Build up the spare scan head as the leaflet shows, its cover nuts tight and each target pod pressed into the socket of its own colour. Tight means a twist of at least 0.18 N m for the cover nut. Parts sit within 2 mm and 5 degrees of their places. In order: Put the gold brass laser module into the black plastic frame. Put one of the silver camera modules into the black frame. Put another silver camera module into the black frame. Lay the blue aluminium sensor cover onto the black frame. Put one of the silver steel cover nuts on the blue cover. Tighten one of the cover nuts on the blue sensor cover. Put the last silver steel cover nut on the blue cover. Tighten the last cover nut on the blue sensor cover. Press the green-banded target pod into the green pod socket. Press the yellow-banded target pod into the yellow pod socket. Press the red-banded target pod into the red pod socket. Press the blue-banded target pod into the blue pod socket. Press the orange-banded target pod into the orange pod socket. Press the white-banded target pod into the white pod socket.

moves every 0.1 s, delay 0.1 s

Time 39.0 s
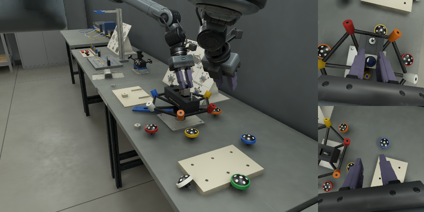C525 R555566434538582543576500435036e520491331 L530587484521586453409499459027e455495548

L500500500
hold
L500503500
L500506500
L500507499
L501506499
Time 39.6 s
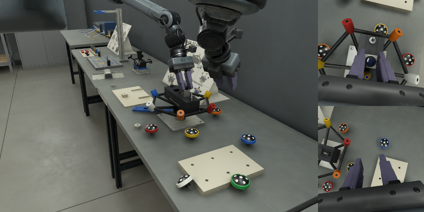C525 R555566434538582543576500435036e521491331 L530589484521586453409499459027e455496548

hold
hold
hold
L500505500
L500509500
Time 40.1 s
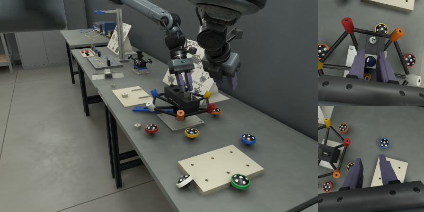C525 R555566434538582543576500435036e521491331 L530590484521586453409500459027e455497547

L500509500
L500506500501500500517
L500504500
L500502500
hold
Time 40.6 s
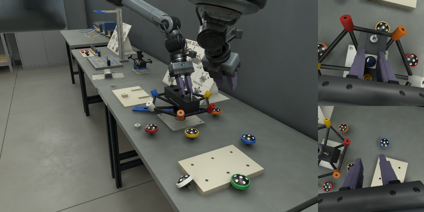C525 R555566434538582543576500435036e521491331 L530594484521586453409500459027e456499546

hold
hold
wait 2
L499489507499495499500
L498479514499490499500
L497477522500486499500
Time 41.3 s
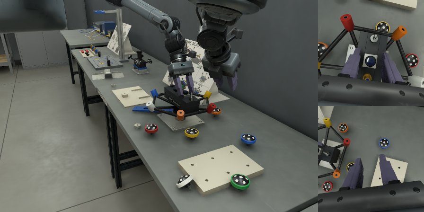C525 R555566434538582543576500435036e520491331 L530592485523586454410500456044e454498548

L496479524499484498500
L496483526499482498500
L496488527499482498508
L496493527499482498500
L496497527499482498500
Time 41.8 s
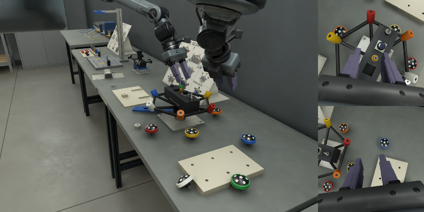C525 R555566434538582543576500435036e520491331 L528582499539584462428502431044e440495559

L495499527499482499500
L495500528499481498500e480497509
L495500529499481498500e480499508
L495501528499482498500e481503506
L495503527499482498500e483502505
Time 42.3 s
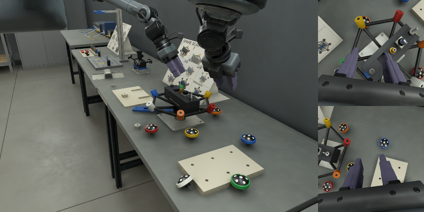C525 R555566434538582543576500435036e520491331 L525581514553582477457502410052e428495564

L495505528500482498500e485503504
L495508528500482498500e487504503
L494512528499482498500e488505502
L494518528499482498500e490510500
L494524528499482498500e492513499
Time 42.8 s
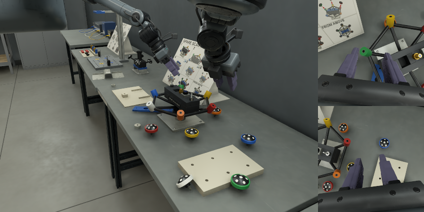C525 R555566434538582543576500435036e520491331 L523585530560580496491502400052e420497566

L494532526499483498500e498514497
L494538523500485499500e502519494
L496536517500489499500e504519493
L497528510500493499500e504515494
L499515505e503507497
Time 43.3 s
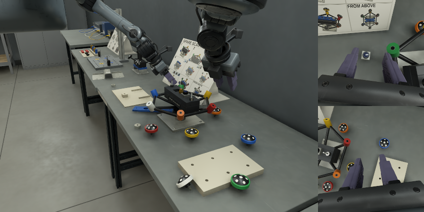C525 R555566434538582543576500435036e521491331 L520602543561578512520500402052e419506564

L499505501500499500500
hold
hold
L505512501
L510524503501501500500
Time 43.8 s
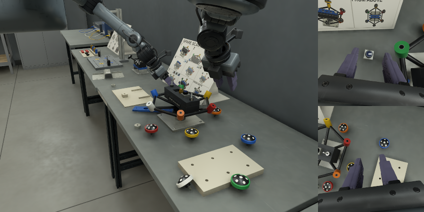C525 R555566434538582543576500435036e521491331 L519606544561578514523500403052e420508563

L511529502
L510527502
L507523502
L505516502
L503508501
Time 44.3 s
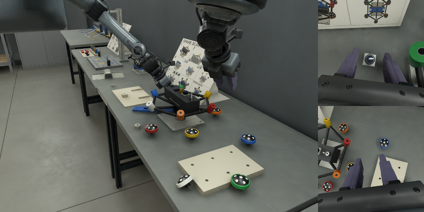C525 R555566434538582543576500435036e521491331 L525620545561578514522501402052e427516557

hold
hold
L500500500500500500460
L500500500500500500460
L500500500500500500460
hold
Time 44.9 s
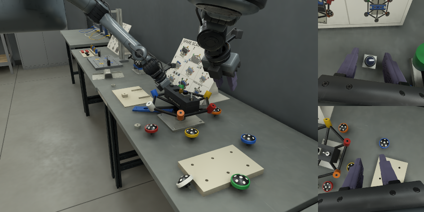C525 R555566434538582543576500435036e521491331 L526622545561578514522501402052e429517556

L500500500500500500460
hold
L500498500
L498490500
L497480500
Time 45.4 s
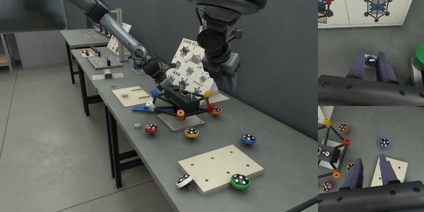C525 R555566434538582543576500435036e520491331 L525622545561578514522501402027e428517556

L495475499
L494477499
L496486499
hold
hold
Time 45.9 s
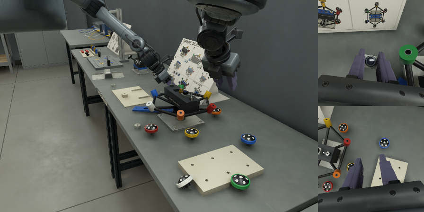C525 R555566434538582543576500435036e520491331 L523611545561578514522501402027e423511561

hold
hold
hold
L499501501
hold
hold
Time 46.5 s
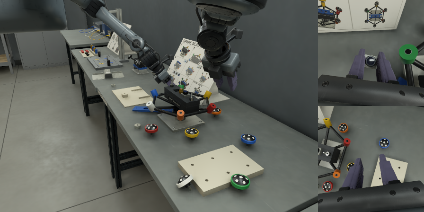C525 R555566434538582543576500435036e520491331 L523611545561578514522501402027e423511561

hold
L497487498500501500500
L494474495500503500500
L495463492500507500500
L499458486500512500500e488475511
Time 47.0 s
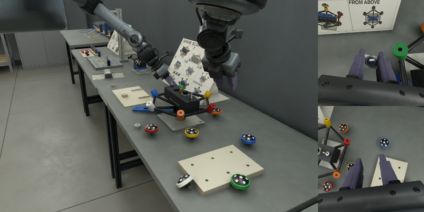C525 R555566434538582543576500435036e520491331 L521604544562578512518501402027e421508563

L502462482500515500500
L503470479499518500500
L502479479499519500500
L502483480500518500500
L502485479500518500500
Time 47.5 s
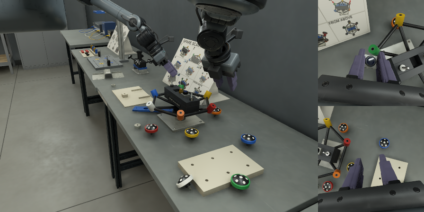C525 R555566434538582543576500435036e520491331 L521587533562578493487501401027e416498567

L503486479499518500500
L502487480499518500500
L501487480500518500500
L501487479500518500500
L501487479500518500500
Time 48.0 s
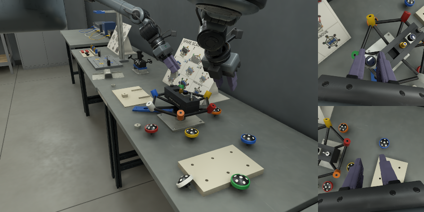C525 R555566434538582543576500435036e520491331 L522579522556578472455501411027e418495567

L502487480500518500500
L501487480500518500500
L501486480500518500500e516489497
L500487480500518501500
L500489481500518501500
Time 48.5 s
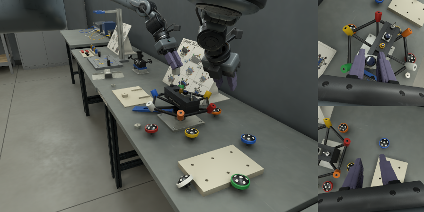C525 R555566434538582543576500435036e521491331 L522572511543578454427501432027e425491566

L500493481499518500500
L500500483499516500500
L500508486500513500500
L500516490500509500500
L499521495500505500500
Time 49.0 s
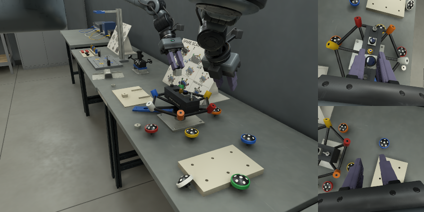C525 R555566434538582543576500435036e520491331 L522572501528578443410500456027e435489562

L499523498
L500523500
L500523500
L501520500
L500512500
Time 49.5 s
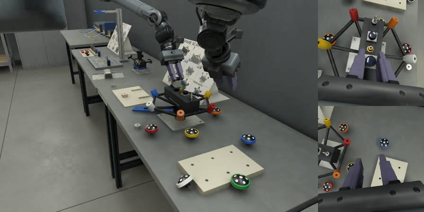C525 R555566434538582543576500435036e520491331 L522585501526578442409500459027e439494559

hold
L500500501
hold
L500500500
L500503499
L500505499
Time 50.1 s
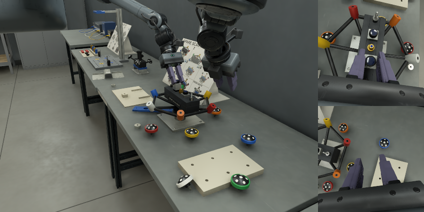C525 R555566434538582543576500435036e521491331 L522587501526578443409500458027e439496559

L500507500
L501506501
L500504500
hold
hold
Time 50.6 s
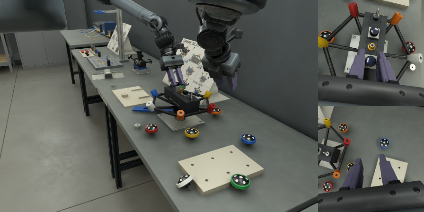C525 R555566434538582543576500435036e520491331 L522590500526578443409500458027e440498558

hold
hold
hold
L500499500
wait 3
L500504500
L500509500
L500509500
L501506500500500500517
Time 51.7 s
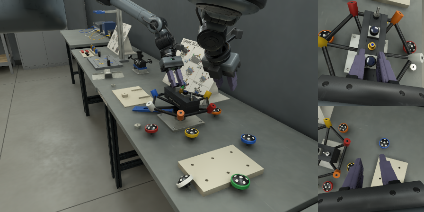C525 R555566434538582543576500435036e521491331 L522592500526578443409500459027e440499558

L500503500
hold
L500501500
hold
hold
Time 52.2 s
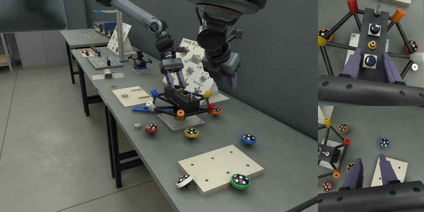C525 R555566434538582543576500435036e521491331 L522593500526578443409500458044e441499557

hold
hold
L496489502500496501500
L491478505500492501500
L486474509500488501500
L482477511499485501500
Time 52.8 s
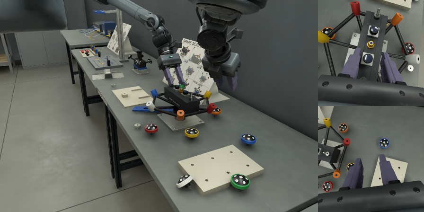C525 R555566434538582543576500435036e520491331 L520587502530578445413499451044e437497560

L481483511499483501500
L479490512499483501510
L480494512499483501500
L479498512499482501519
L480501512498482501500
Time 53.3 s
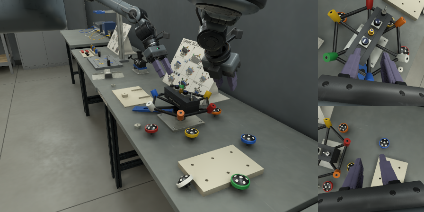C525 R555566434538582543576500435036e520491331 L509580509545578456433497426049e417494567

L479504512499483501515e473496504
L480508513499483501500
L480514513499483501500
L479525512499484501500
L481535510499485501500
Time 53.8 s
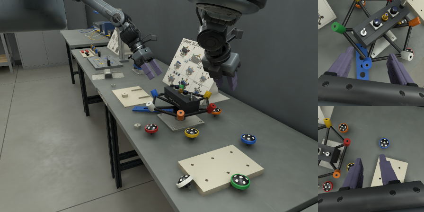C525 R555566434538582543576500435036e520491331 L498585516556578472462494408072e403494569

L486542508500488500500
L491544505500493500500
L495538503500495500500
L496527503500497500500
L497514501
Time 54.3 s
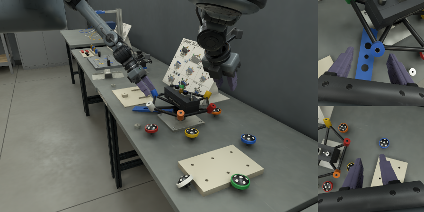C525 R555566434538582543576500435036e521491331 L492606519559578481478493403072e402503567

L499504501500499500500
hold
hold
L504513499
L508525498
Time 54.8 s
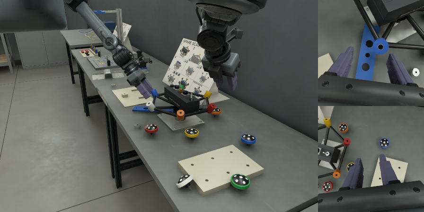C525 R555566434538582543576500435036e520491331 L492609520559578481479493403072e402505567

L510530496e521518492
L510529497e521518491
L508524498e516515492
L505517499
L503508500
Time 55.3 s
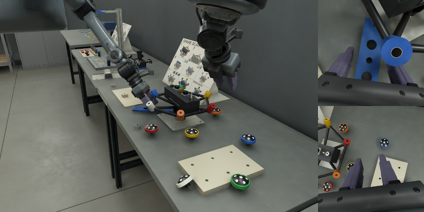C525 R555566434538582543576500435036e521491331 L496624518559578481479493403072e412514562

hold
hold
L499500500501500500460
L500500500500500500460
L500500500500500500460
L500500500
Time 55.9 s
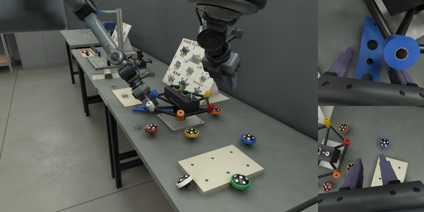C525 R555566434538582543576500435036e521491331 L497625518559578481479493403072e413515562

L500500499500500500460
L500500499500500500490
L499499500500500500490
L496494503500500500490
L491489508
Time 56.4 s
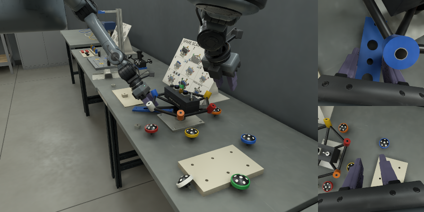C525 R555566434538582543576500435036e521491331 L497625518559578482479493403050e413515562

L480491516
L470496522
L466498525
L467498524
L474498520
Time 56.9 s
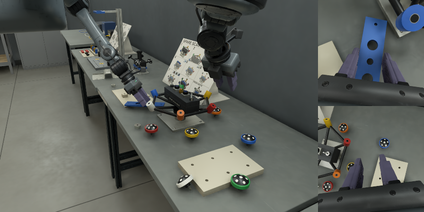C525 R555566434538582543576500435036e520491331 L485622527559579482479493402050e402509565

L481499514
L490500507
L497500502
hold
hold
